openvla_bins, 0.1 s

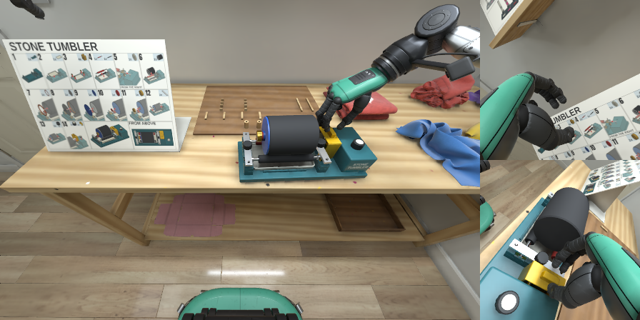R 249 -92 427, 0 65 76, -100 2 -2, 23, tips 15 26 124, 23 64 125, 6 65 125, -10 40 60, -22 40 54. L -335 -270 261, -9 20 98, 15 97 -18, 38, tips 15 -20 125, 24 -73 125, 6 -73 125, -10 -40 66, -21 -39 59. Base. Head 0 34. Camera 376, 0 -65 -76

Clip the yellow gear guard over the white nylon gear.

129 121 121 132 132 136 60 128 128 128 128 128 128 128 128 128 128 128 128 128 128 128 128 128 128 128 128 128 101 128 128 128 128 128 128 128 128 128 128 128 128 128 128 128 128 128 128 128 128
